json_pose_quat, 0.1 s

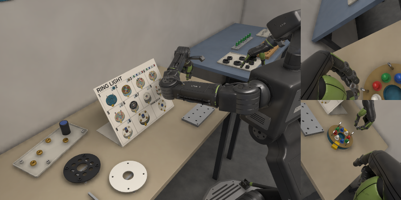R 329 -231 1040, 0 2 -100, 71 71 1, 72, tips 15 -12 123, 15 105 124, 7 44 75, -10 40 66, -21 39 60. L 567 29 949, 0 0 -100, -58 82 1, 6, tips 14 -35 124, 24 -54 125, 7 -58 125, -10 -43 57, -22 -42 51. Base. Camera -376 875 1614, 71 -43 -55, -53 -85 -2
{"right": {"position": [0.329, -0.231, 1.040], "rotation": [0.005, -0.383, -0.924, -0.007], "gripper": 0.072, "thumb": [0.015, -0.012, 0.123], "index": [0.015, 0.105, 0.124], "middle": [0.007, 0.044, 0.075], "ring": [-0.010, 0.040, 0.066], "little": [-0.021, 0.039, 0.060]}, "left": {"position": [0.567, 0.029, 0.949], "rotation": [0.001, 0.302, -0.953, -0.003], "gripper": 0.006, "thumb": [0.014, -0.035, 0.124], "index": [0.024, -0.054, 0.125], "middle": [0.007, -0.058, 0.125], "ring": [-0.010, -0.043, 0.057], "little": [-0.022, -0.042, 0.051]}, "base": [0.000, 0.000, 0.000]}

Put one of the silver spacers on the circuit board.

{"right": {"position": [0.328, -0.231, 1.040], "thumb": [0.016, -0.012, 0.123], "index": [0.015, 0.106, 0.124], "ring": [-0.010, 0.040, 0.067], "little": [-0.021, 0.039, 0.059]}, "left": {"position": [0.571, 0.025, 0.935], "rotation": [0.001, 0.300, -0.954, 0.001], "gripper": 0.000, "thumb": [0.013, -0.042, 0.122], "index": [0.023, -0.053, 0.125], "middle": [0.006, -0.052, 0.122], "little": [-0.022, -0.041, 0.052]}}
